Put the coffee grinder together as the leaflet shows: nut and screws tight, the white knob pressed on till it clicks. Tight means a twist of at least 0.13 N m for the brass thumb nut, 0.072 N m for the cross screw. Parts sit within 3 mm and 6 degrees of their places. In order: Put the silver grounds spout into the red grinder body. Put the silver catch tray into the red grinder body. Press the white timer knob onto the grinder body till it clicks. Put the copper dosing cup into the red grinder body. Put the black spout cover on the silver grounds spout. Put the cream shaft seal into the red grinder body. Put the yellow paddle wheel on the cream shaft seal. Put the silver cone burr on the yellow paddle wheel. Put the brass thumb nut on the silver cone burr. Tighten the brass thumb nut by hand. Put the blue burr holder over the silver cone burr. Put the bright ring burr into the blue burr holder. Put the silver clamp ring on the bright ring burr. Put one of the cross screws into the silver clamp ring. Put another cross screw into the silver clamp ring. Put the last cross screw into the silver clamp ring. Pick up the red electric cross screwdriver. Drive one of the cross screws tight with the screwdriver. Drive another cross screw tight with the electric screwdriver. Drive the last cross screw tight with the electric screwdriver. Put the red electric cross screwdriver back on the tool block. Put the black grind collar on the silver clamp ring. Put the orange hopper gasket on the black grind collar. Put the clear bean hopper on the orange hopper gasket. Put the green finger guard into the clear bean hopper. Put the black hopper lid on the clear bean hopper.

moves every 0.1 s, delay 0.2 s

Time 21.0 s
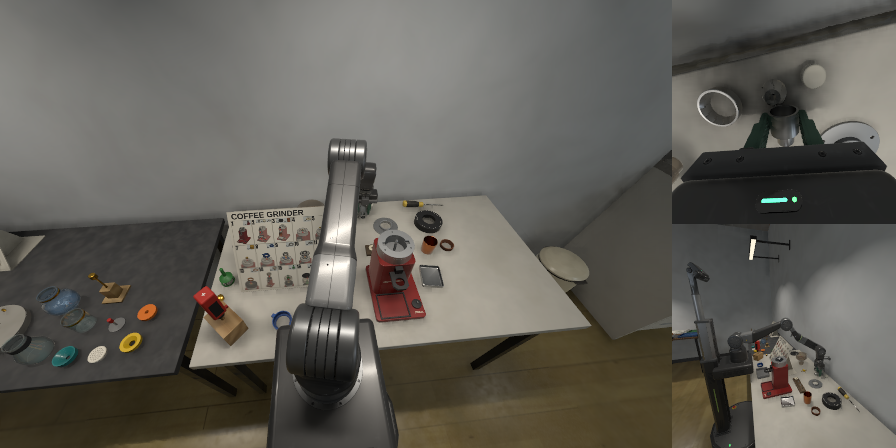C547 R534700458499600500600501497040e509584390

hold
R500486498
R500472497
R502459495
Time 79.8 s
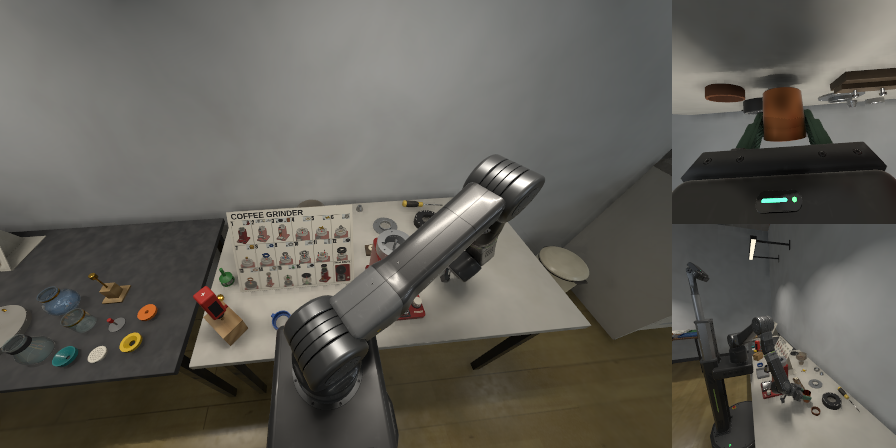C547 R597687405494550586400501492054e578567338

R498490460
R498493459
R499494460
R498494460
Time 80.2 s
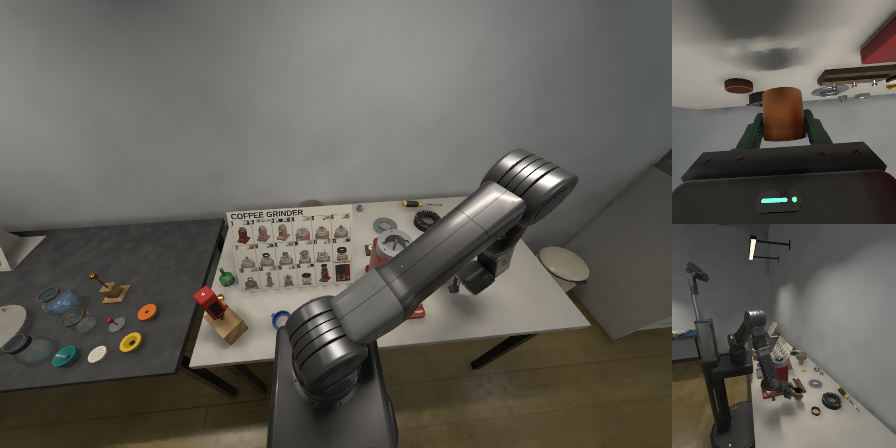C547 R597681388494550586400501492054e580560328

R497494460
R497494460
R496495460
R493495462
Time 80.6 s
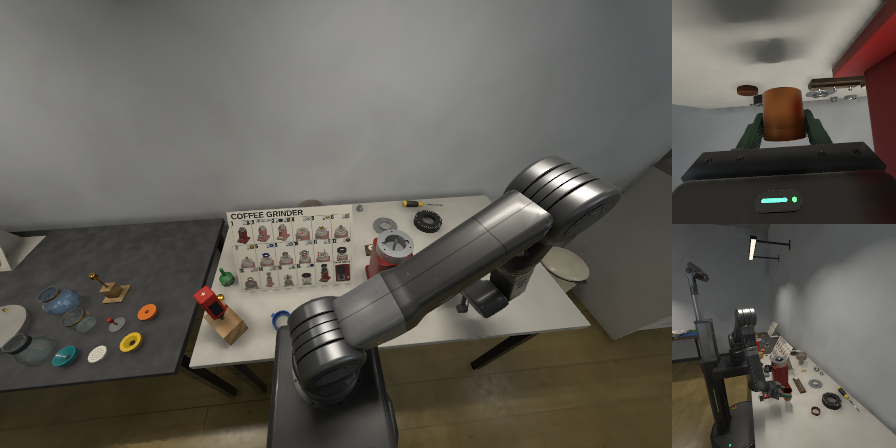C547 R597679373494550586400500492054e582557319

R488496463
R480498467
R473500471
R470500472
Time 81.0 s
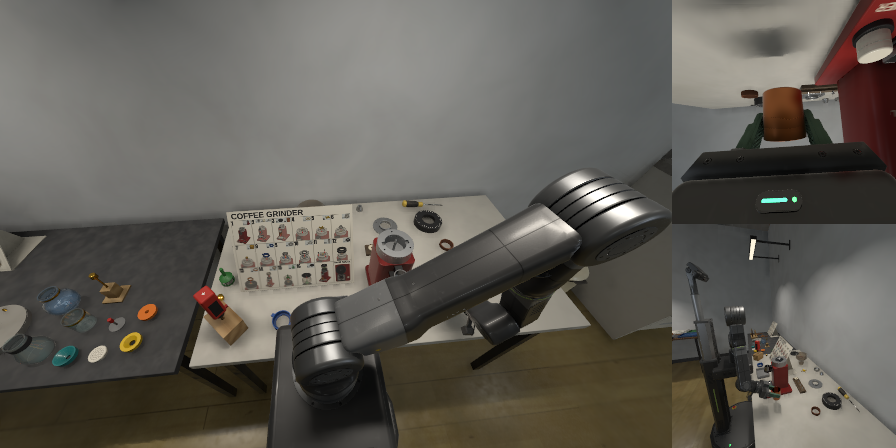C547 R591678354494550586400501492054e584554304

R469500473
R466500480
R462501487
R460503494
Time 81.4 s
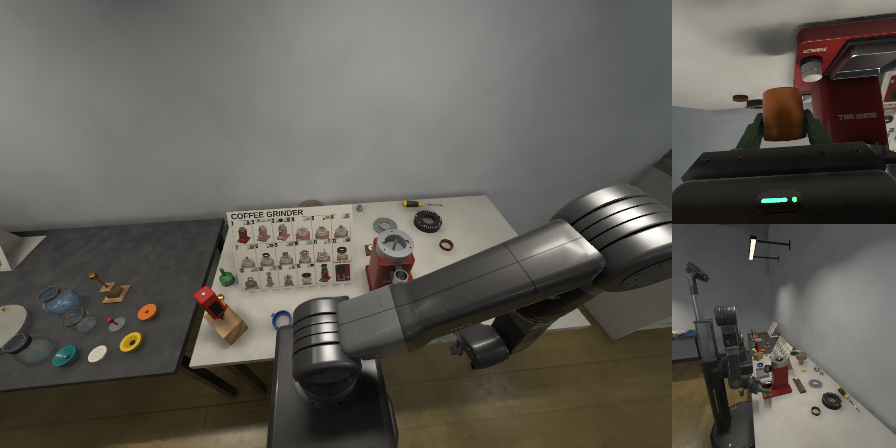C547 R577678343494550586400501492054e585554295

R460505498
R460506502
R462507504
R469510507
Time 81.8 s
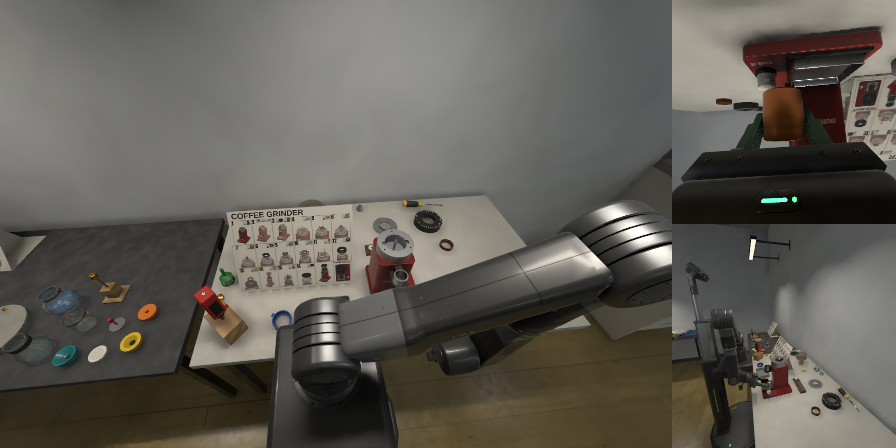C547 R560680342494550586400501492054e589559293

R477512510
R485512508
R492511505
R497506502
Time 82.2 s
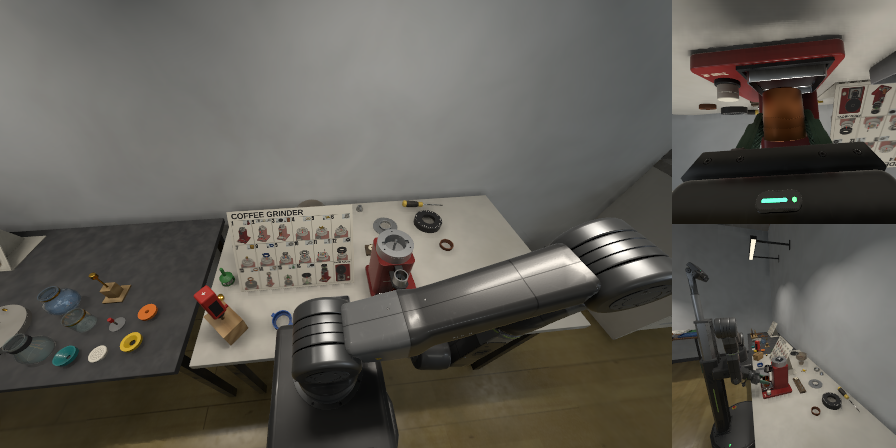C547 R550685345493550586400500492054e594570297

hold
R499500500
hold
hold
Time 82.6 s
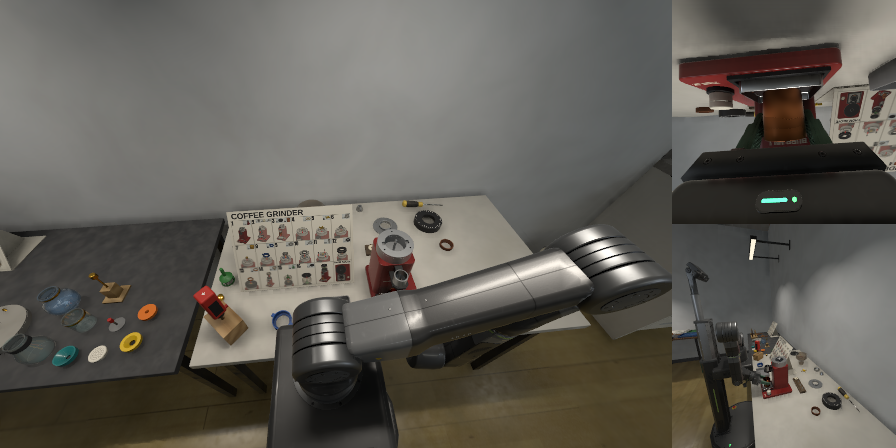C547 R549686346493550586400500492054e595573298

hold
R499500501
R499501501
R499502502
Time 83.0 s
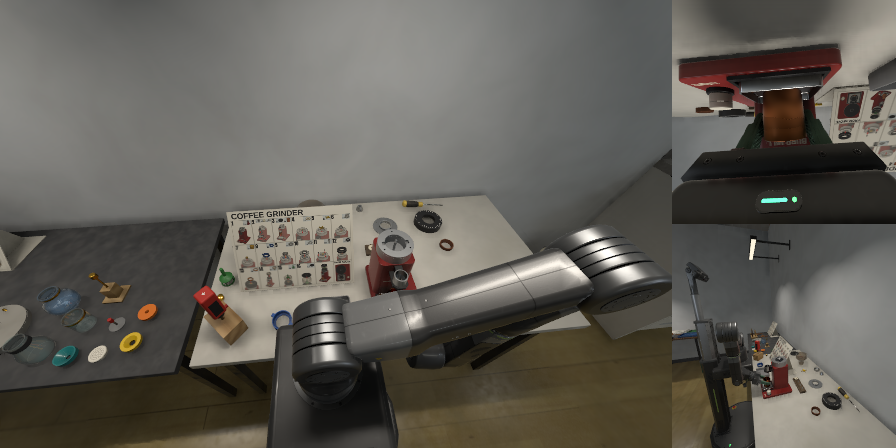C547 R549687346493550586400500492054e595573298

R499502502
R499502501
R499502500
R499502500
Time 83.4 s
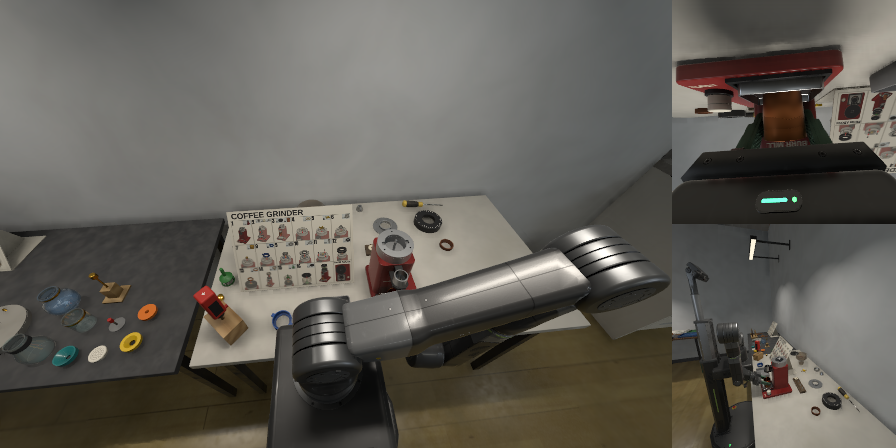C547 R549688346493550586400500492054e596574299

hold
R499501500
hold
hold
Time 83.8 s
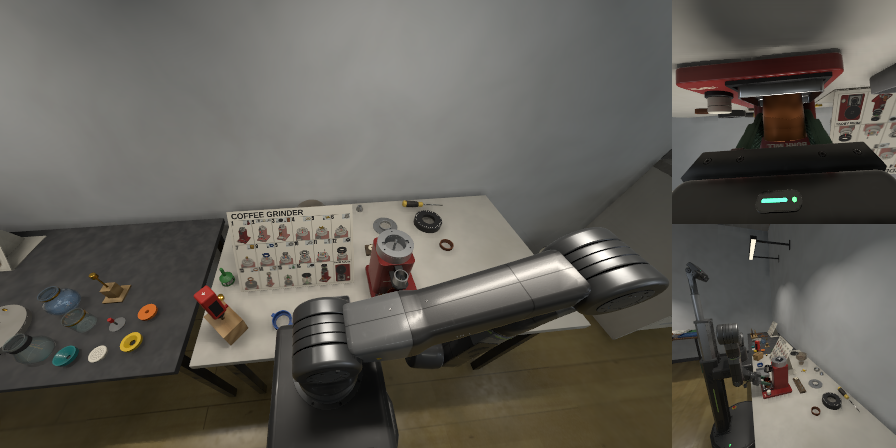C547 R549688346493550587400501492054e596575298

R499501500500500500514
hold
hold
hold
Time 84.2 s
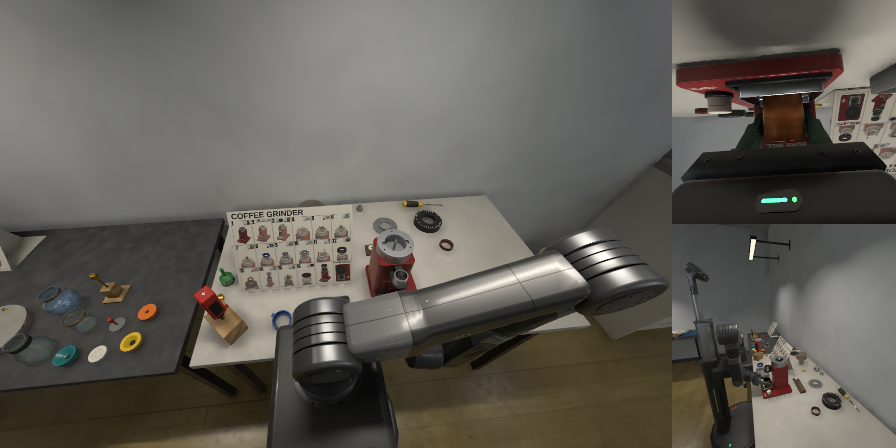C547 R549688346494549587400501492054e596575298

hold
hold
hold
hold
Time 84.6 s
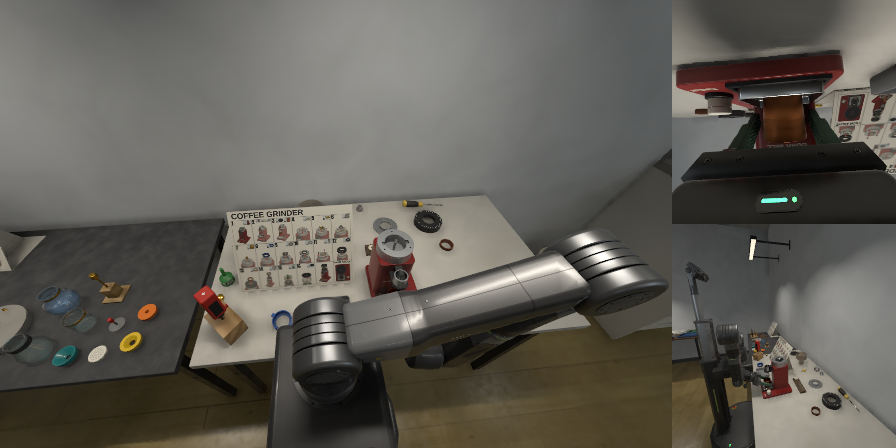C547 R549688346493549587400501492068e596575298

hold
hold
R500494490
R500487479499500500491
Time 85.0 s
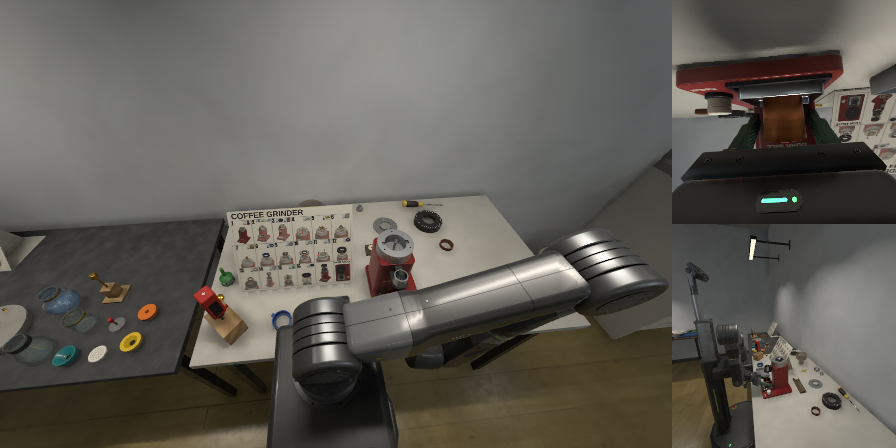C547 R549688346493550587400501492068e596575298

R502477472497500500500
R503470472495499499500
R501466480490498497500
R499465489485498496500
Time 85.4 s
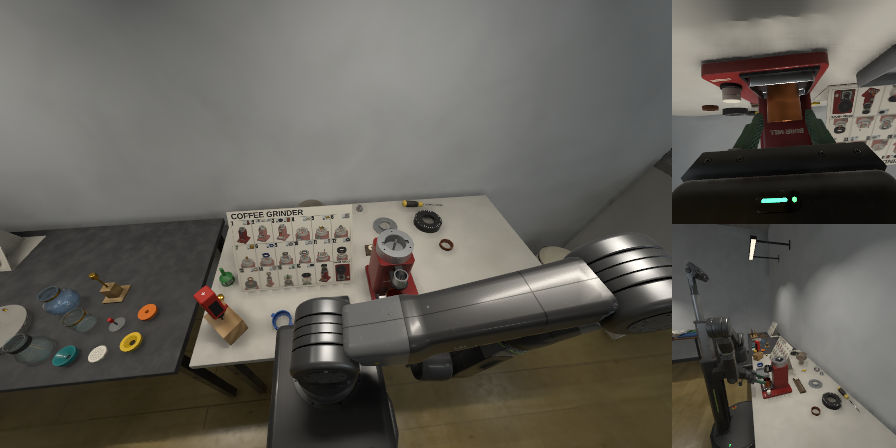C547 R550679336493553585400501492059e590560286

R499464494483498496500
R499463495483497496500
R497464497483497496500
R494465499483497496500
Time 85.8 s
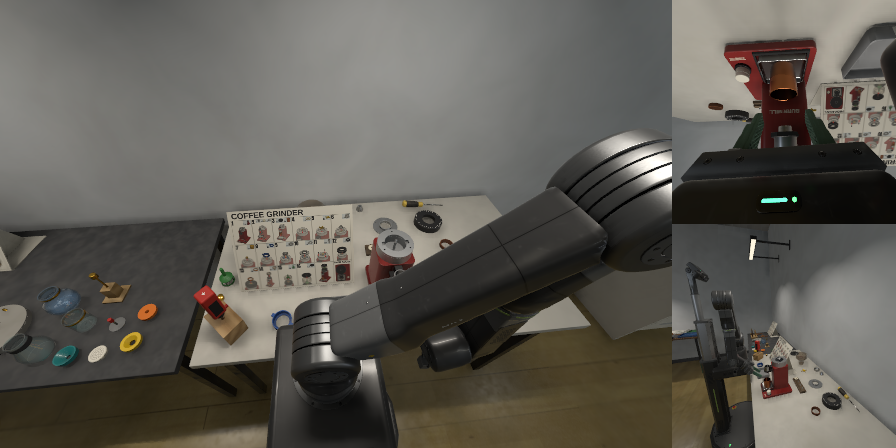C547 R550663331494572569401504488059e560527295

R490465504484495495500
R487466508486492494500
R483467510487490494500
R481466511487491494500
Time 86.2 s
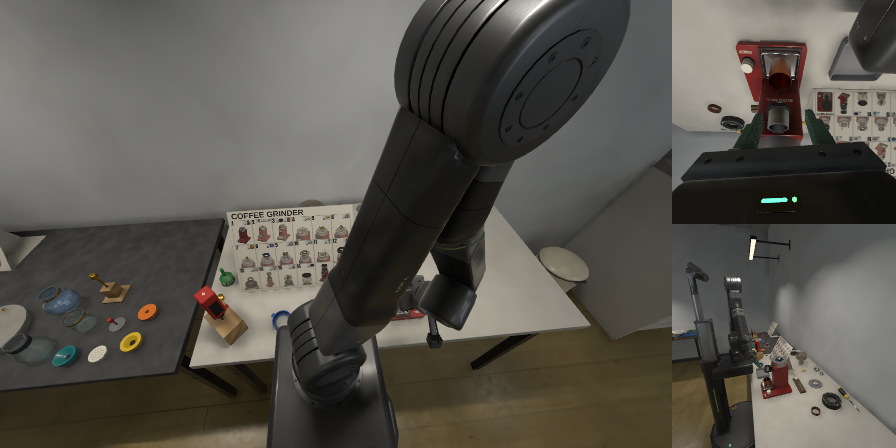C547 R547648332495586550403507478059e518508298

R480466512487491493500
R480467512487491493500
R480469512487491494500
R478471512487490495496
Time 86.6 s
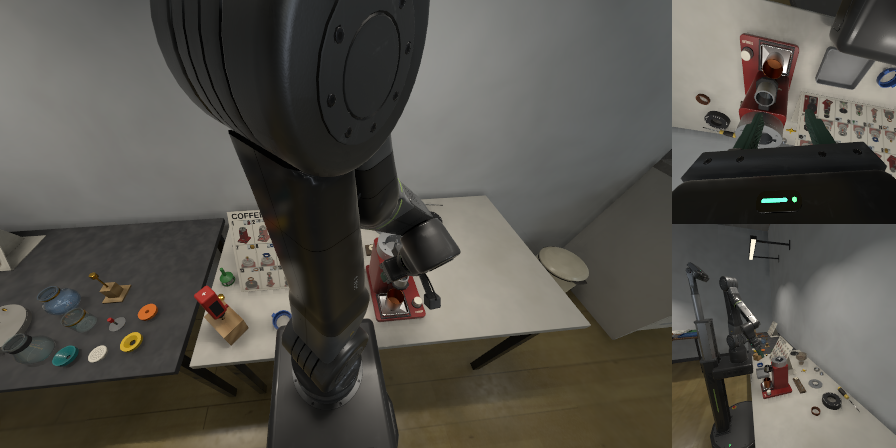C547 R538633337499595531408511462059e492506282

R472476514490488495500
R464482517494487495500
R458489518496486496500
R455495518497485497500
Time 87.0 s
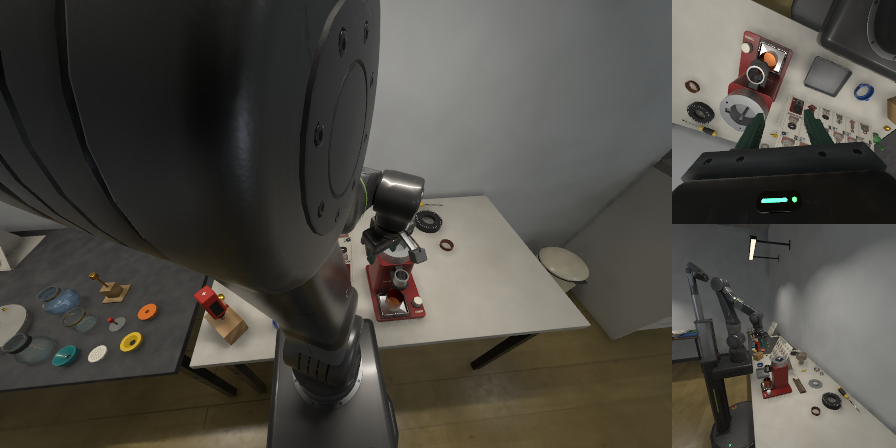C547 R526622344503599516417512445055e492507269

R455497518497485498500
R456496517497485498500
R455497518497485498500
R454498518497485498500
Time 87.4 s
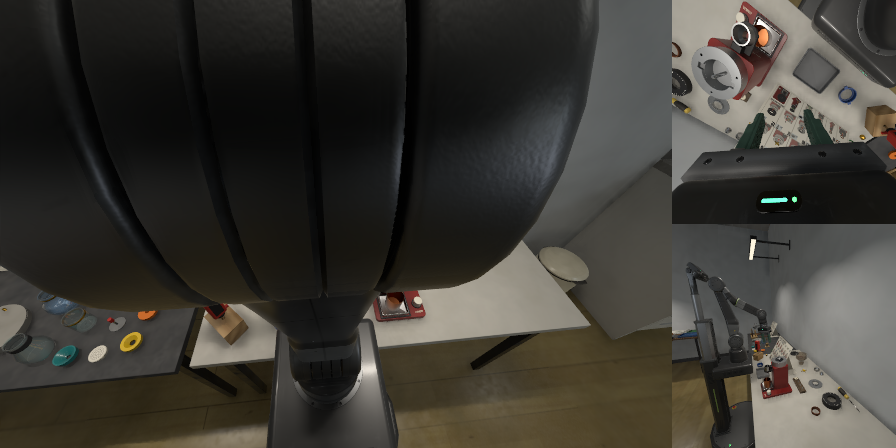C547 R507619351506599513433514427055e499507270

R454498518497485498500
R455498516496485498500
R455498515496485497500
R454497515497485497500
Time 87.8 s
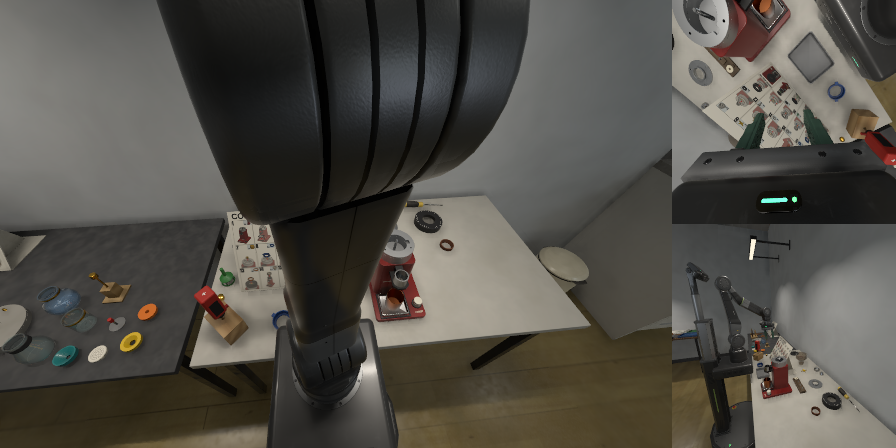C547 R487617359509599510452513413055e499506281

R454497516497486498500
R455497517496486498500
R456500518496487497500
R456503518497489497500
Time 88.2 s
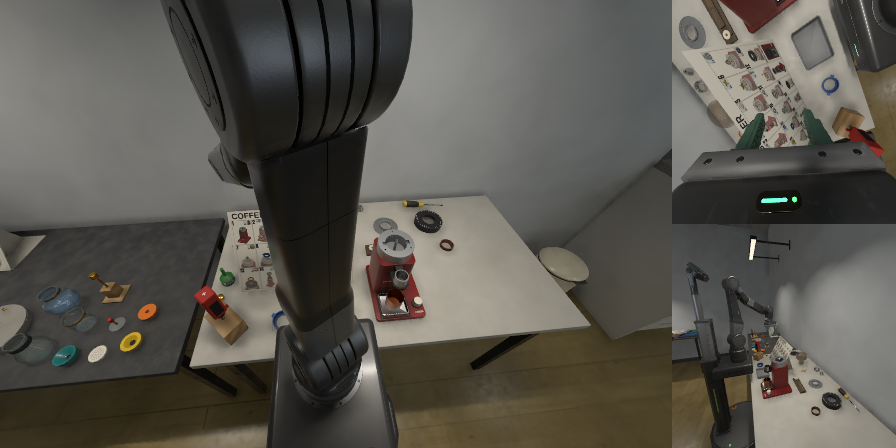C547 R469616365512599508470511405055e494505290

R456506519498492497500
R456509519498494497500
R457512518498495497500
R457513517499496497500
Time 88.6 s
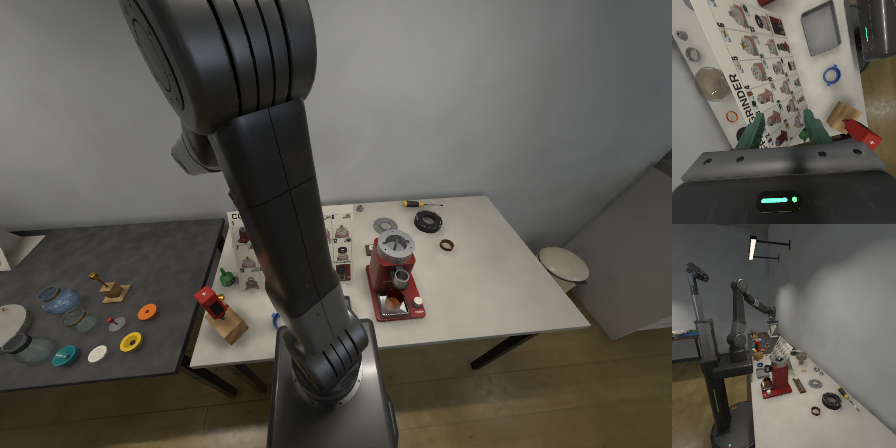C547 R450617374517598506486508401055e482508303

R458512517499496497500
R458511516498496497500
R458510517498496497500
R459510518499496497500
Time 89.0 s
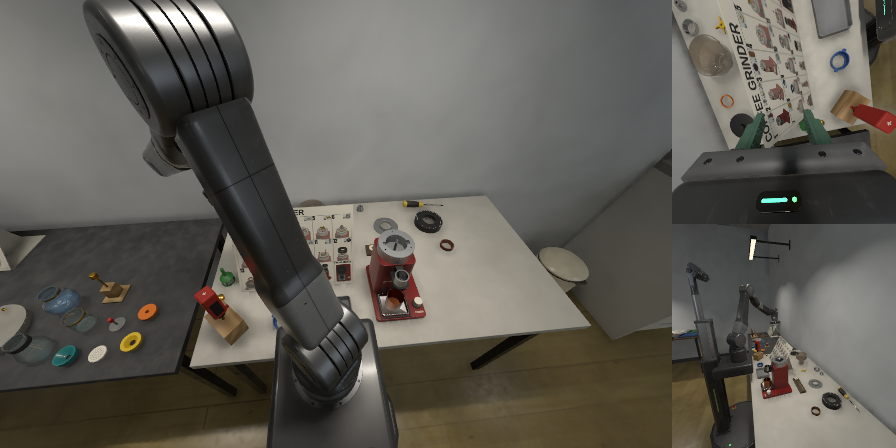C547 R428623382523597504494506400055e461516318

R459510518499496497500
R459510517499496497500
R459510517499496497500
R460510518499496497500
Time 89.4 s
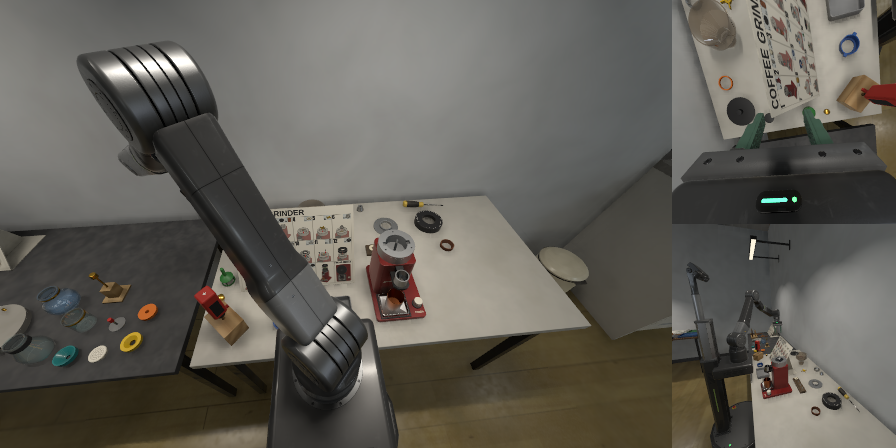C547 R409628390528596503500503400055e445527327

R461512518499496496500
R464516517499496496500
R473526516499497497500
R485536514500498499500
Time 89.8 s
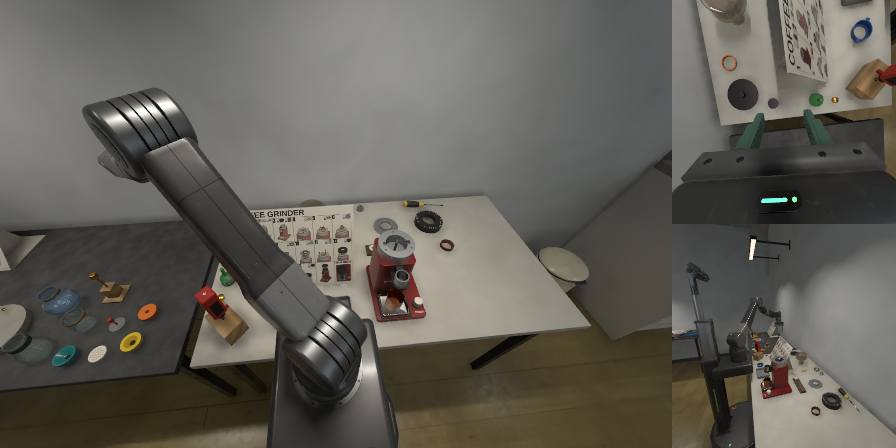C547 R392634399534594503506501400055e430543335

R497542511500499499500
R504543509
R506545508
R507546507501500500500
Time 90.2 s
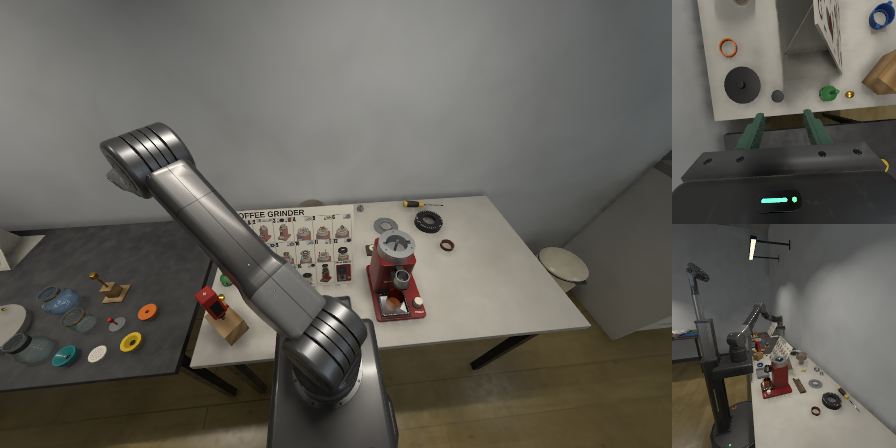C547 R388650404536593503508500400055e424554340

R507547506
R507547505500499499500
R508541505
R508533505
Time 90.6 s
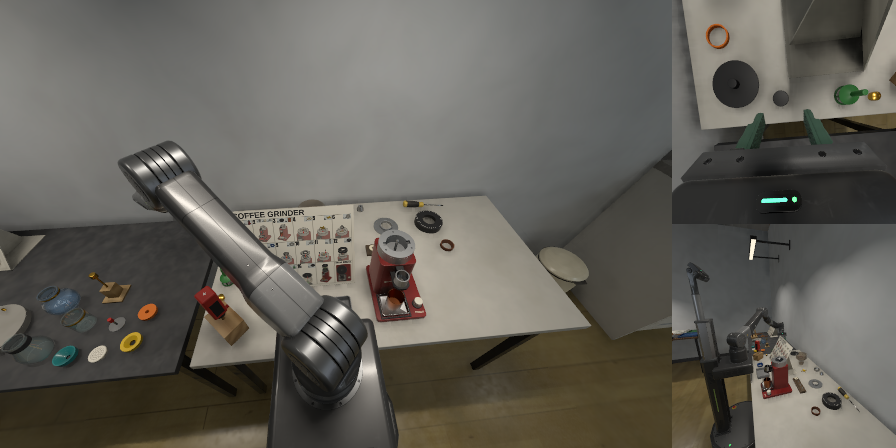C547 R391673407537593503508500400055e419568347

R506523504501500500500
R504516503
R502508501
hold
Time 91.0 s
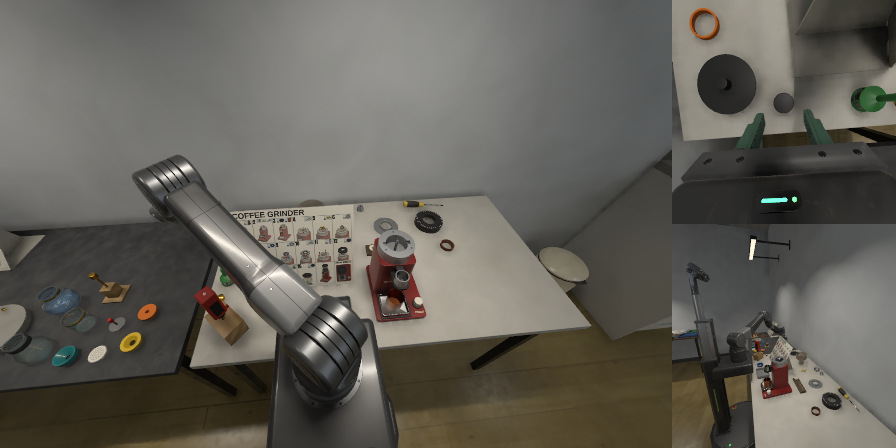C547 R393685409538592504508500400055e418576350

hold
hold
hold
R502499499
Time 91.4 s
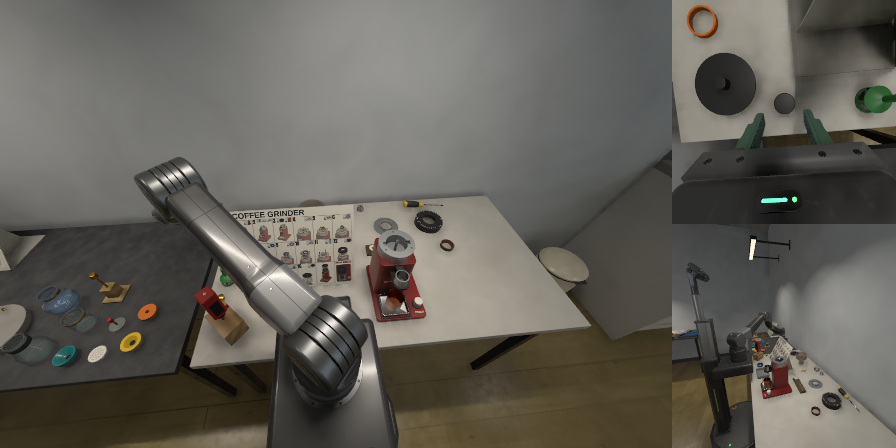C547 R393686410538592504508501400055e418576350

R502498499
hold
hold
hold
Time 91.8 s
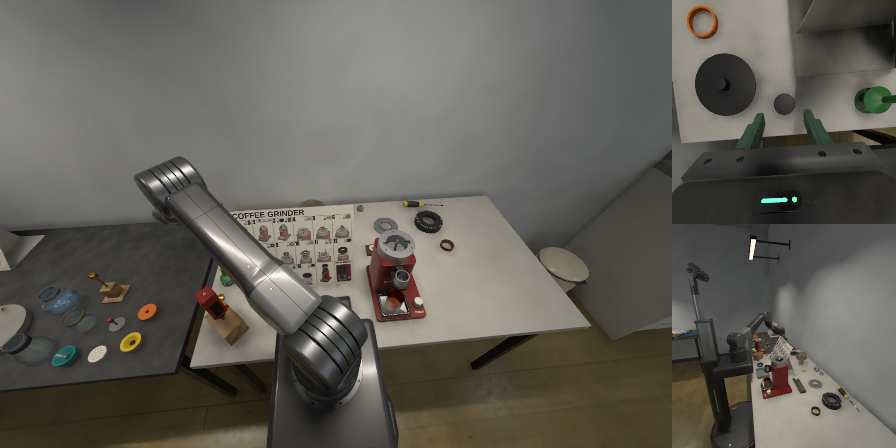C547 R393686410538593504508501400055e418576350

R504505499500500500495
R507512499
R509519499
R510521500500500500505
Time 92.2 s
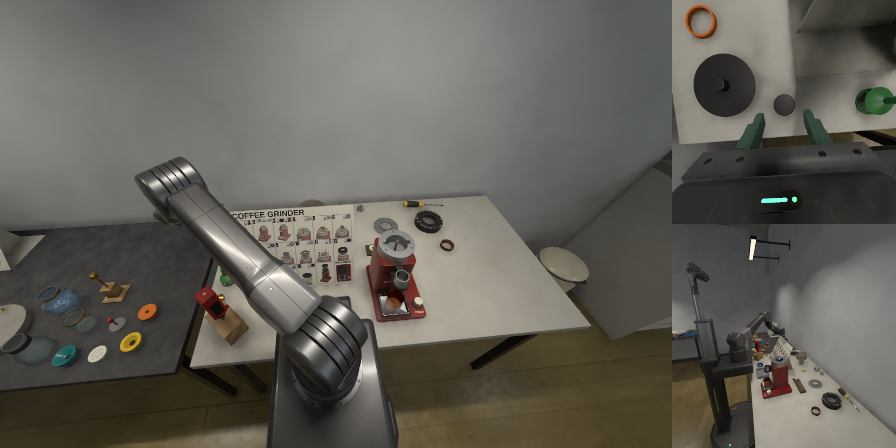C547 R394687410538592504509501400055e418576350

R509519500
R508516500
R506512500
R505508500
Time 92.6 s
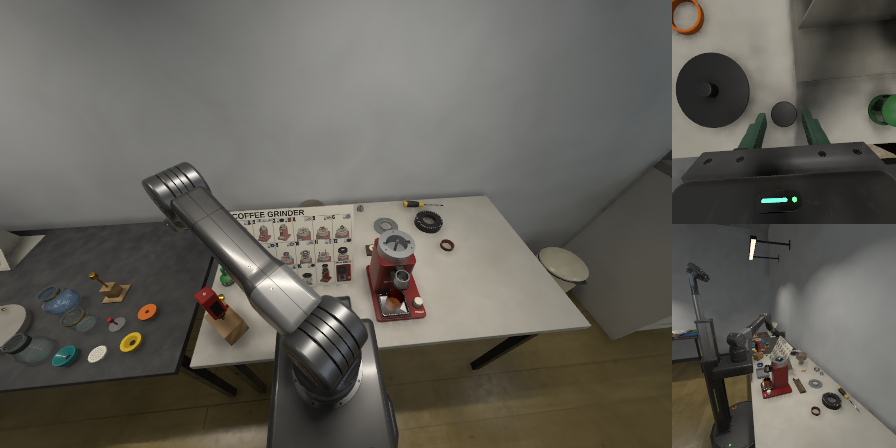C547 R398697410538592503508500400050e418582353

R503504500
hold
hold
R501499499500500500486
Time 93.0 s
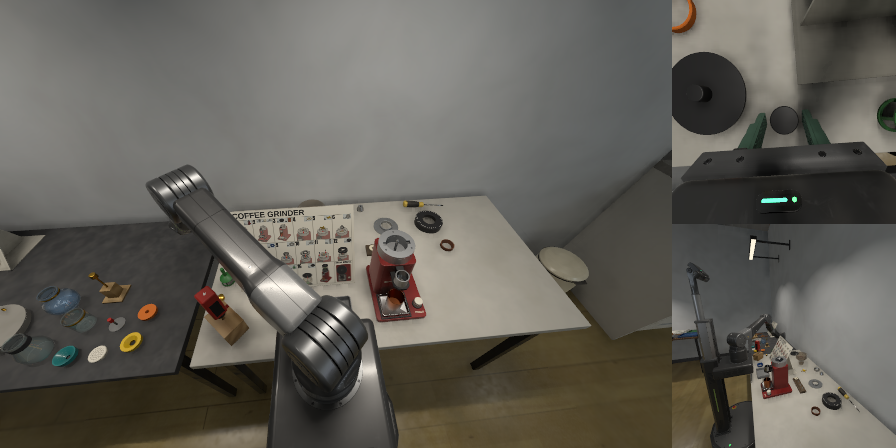C547 R399700410538592504508500400050e418583354

hold
hold
hold
hold
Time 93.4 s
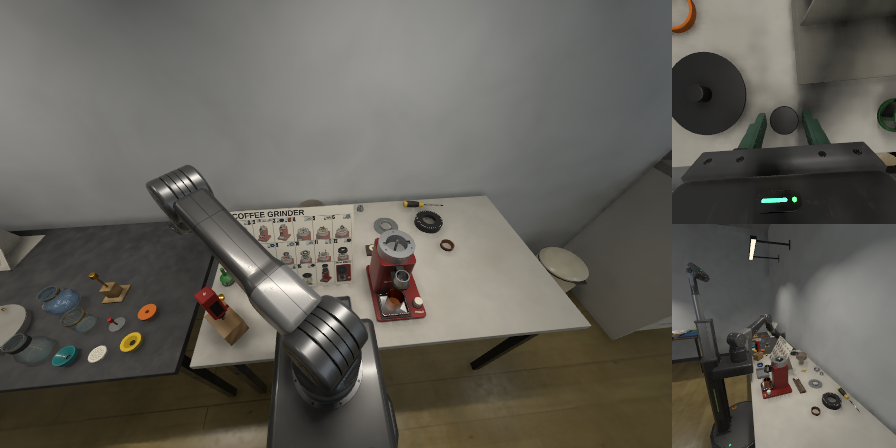C547 R399700410538592503508500400050e418583354

hold
hold
hold
hold
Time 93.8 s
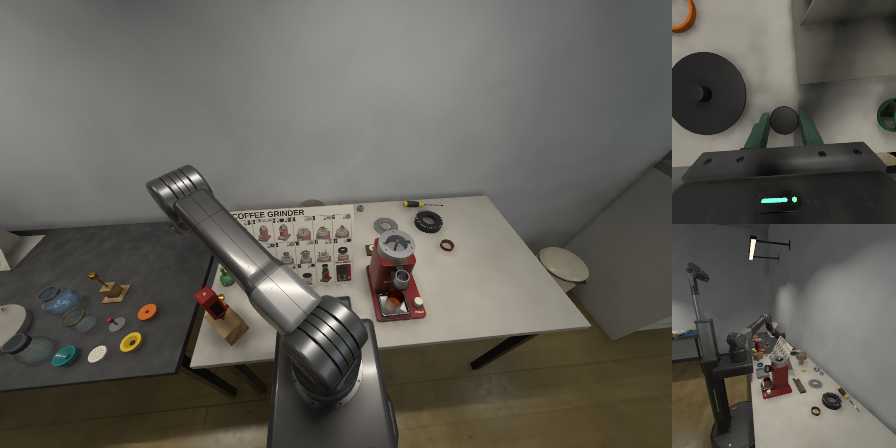C547 R399700410538592503508500400040e418583354

R501499499500500500495
hold
hold
R496488499
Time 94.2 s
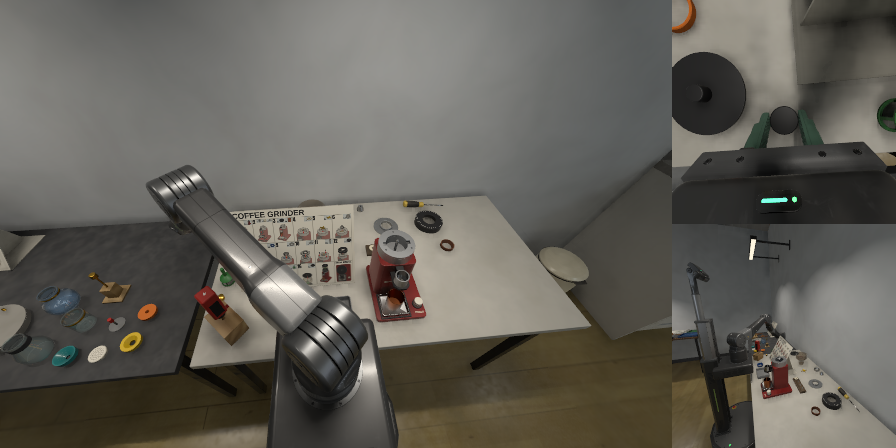C547 R399700410538592503508500400040e417583354

R490475499
R486464498
R485457497
R486455496
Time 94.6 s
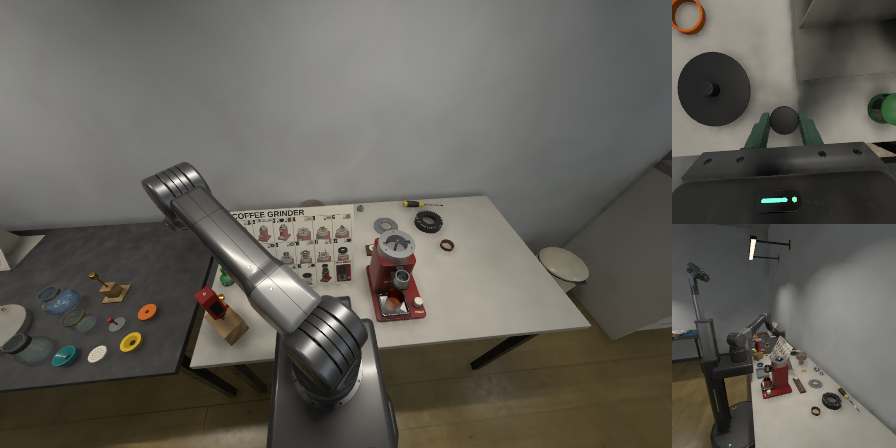C547 R395691410538592504509500400040e418578351

R488455495
R492454492500499500500
R496453489500498500500
R499453487500497500500
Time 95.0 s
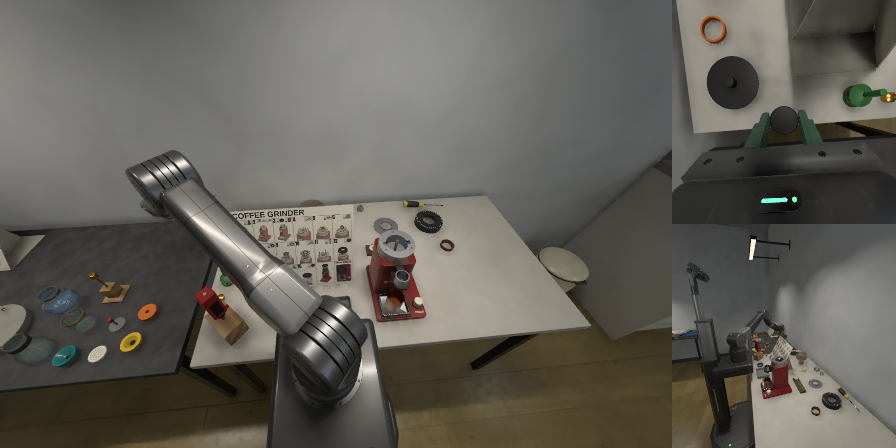C547 R390671408538592504509500400040e419568346

R500453488500497500500
R501454488500498500500
R501454487500498500500
R505455486500497500500
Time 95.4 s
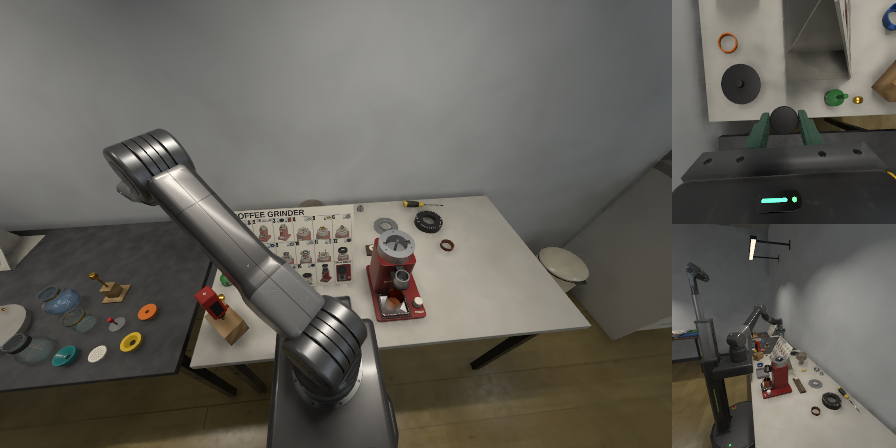C547 R389650403537593506513501401040e424554340

R510457486500496500500
R522465484500494499500
R532475483500491499500
R539483482499490500500
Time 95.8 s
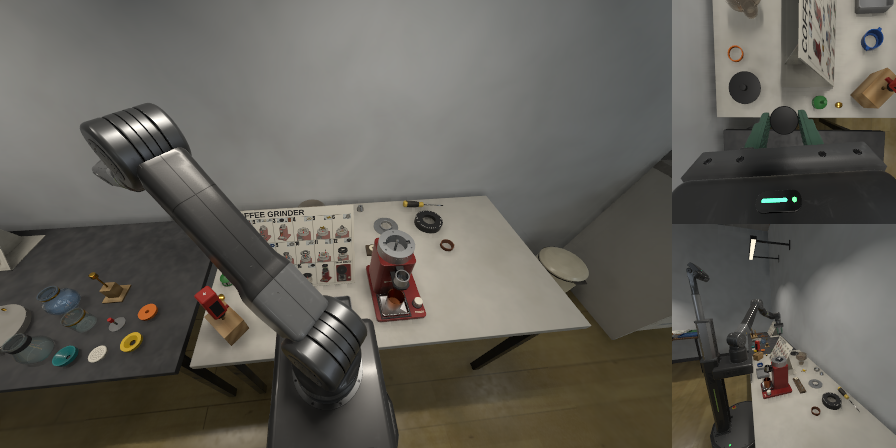C547 R394633396537593508520501402040e431540332

R542487481499490500500
R543490481500490500500
R543491480500490500500
R543491480500490500500
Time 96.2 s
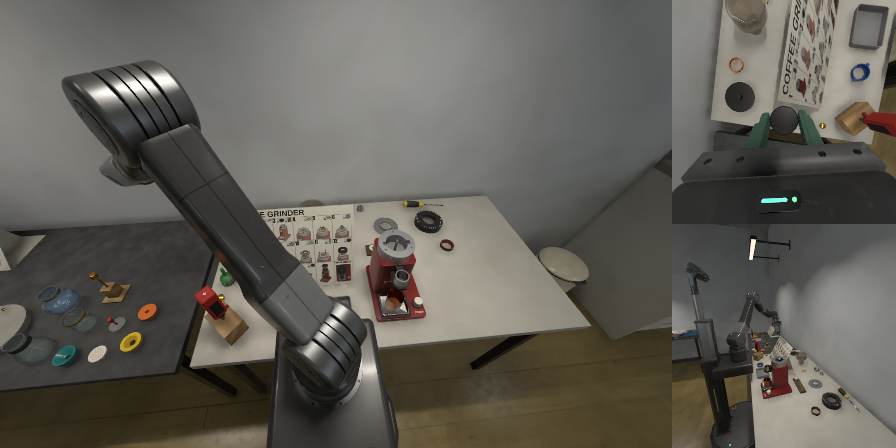C547 R411627389535593514535500406040e445526323

R543491481500490499500
R544492482500490499500
R544492482500490500500
R543490481500490500500
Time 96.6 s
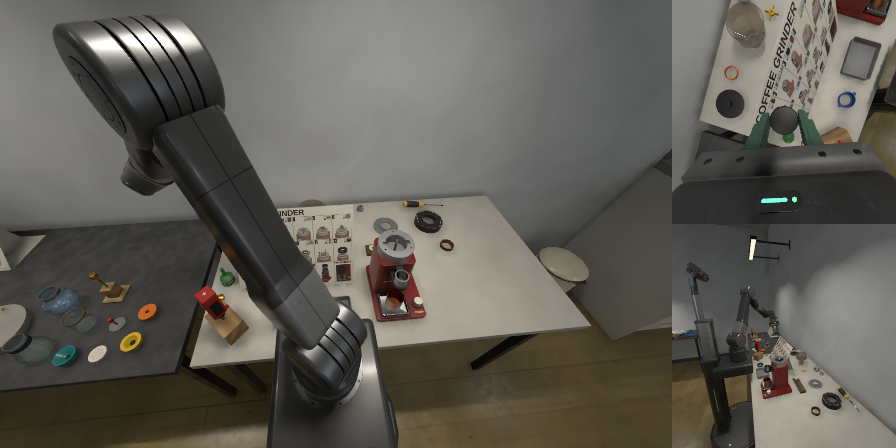C547 R427624381533592519548500412040e456517316

R542489481500490500500
R541491480500490500500
R542492480500490500500
R543494481500490499500
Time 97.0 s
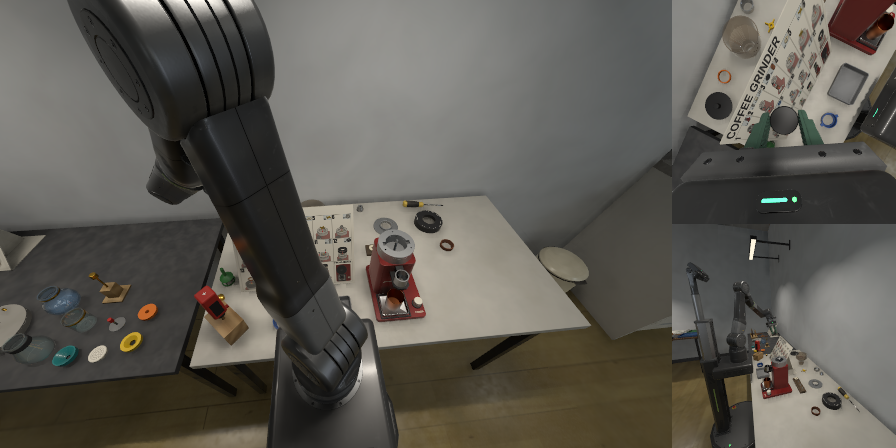C547 R446620373529593524561501421040e473510306

R544496482500490499500
R545500484500489500500
R545504485500488500500
R545506486500488499500
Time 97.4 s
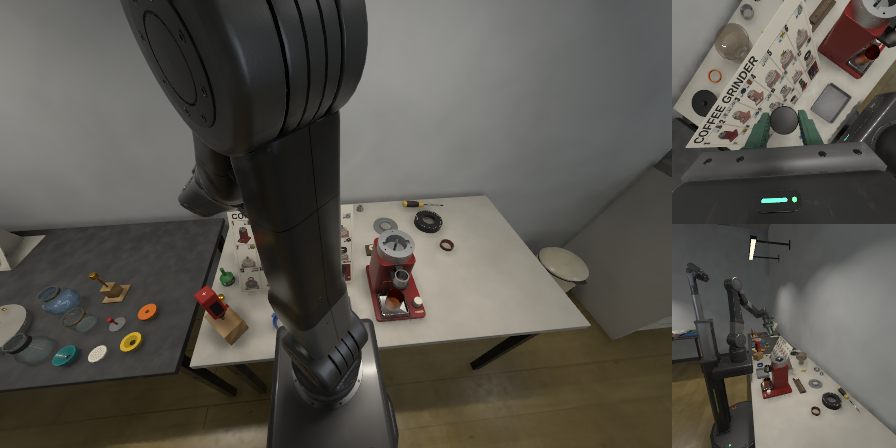C547 R467618364525593529575501434040e494505290

R544506486500488499500
R543506487500488500500
R542506487500488500500
R542505486500488499500
